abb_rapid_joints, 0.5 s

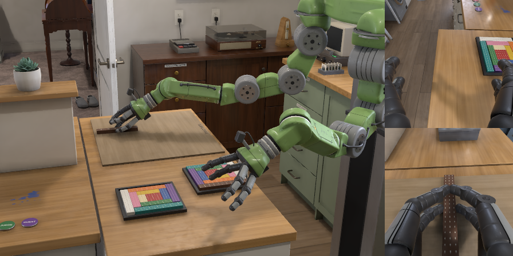R joints 19 21 43 33 36 -48 75, 798 -381 940, 85 -2 -53, -3 -100 0, 0, tips 18 -3 146, 18 7 146, -18 18 146, -18 -16 146. L joints 30 -17 77 59 50 -83 86, 633 397 1037, 82 0 -58, 0 -100 0, 126, tips 18 83 141, 18 -83 141, -18 -83 141, -18 83 141. Torso joints 693. Base. Camera 1002 1492 1641, -25 -90 -36, -96 27 0
T_ROB_R: MoveAbsJ [19.4,20.8,42.7,32.7,35.8,-48.5,75.2], vmax, fine, tool0;
T_ROB_R: g_MoveTo 0.0;
T_ROB_R: Set_thumb [18.4,-3.4,146.1];
T_ROB_R: Set_index [18.4,7.5,146.3];
T_ROB_R: Set_middle [-18.4,17.6,145.9];
T_ROB_R: Set_ring [-18.4,-15.8,146.1];
T_ROB_L: MoveAbsJ [30.1,-17.0,77.0,59.2,49.9,-83.3,86.3], vmax, fine, tool0;
T_ROB_L: g_MoveTo 126.1;
T_ROB_L: Set_thumb [18.4,83.3,141.3];
T_ROB_L: Set_index [18.4,-83.1,140.9];
T_ROB_L: Set_middle [-18.4,-83.3,141.0];
T_ROB_L: Set_ring [-18.4,82.9,141.0];
Set_torso [693.1];
Set_base [0.0,0.0,0.0];

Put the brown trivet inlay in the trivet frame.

T_ROB_R: MoveAbsJ [19.4,20.5,44.0,32.9,35.5,-49.9,76.4], vmax, fine, tool0;
T_ROB_R: Set_thumb [18.4,13.7,136.5];
T_ROB_R: Set_index [18.4,-16.8,132.1];
T_ROB_R: Set_middle [-18.4,-7.3,134.7];
T_ROB_R: Set_ring [-18.4,9.3,134.0];
T_ROB_L: Set_thumb [18.4,82.8,141.3];
T_ROB_L: Set_index [18.4,-83.7,141.2];
T_ROB_L: Set_middle [-18.4,-83.4,141.0];
T_ROB_L: Set_ring [-18.4,83.0,141.0];
Set_base [-0.2,-0.1,0.0];
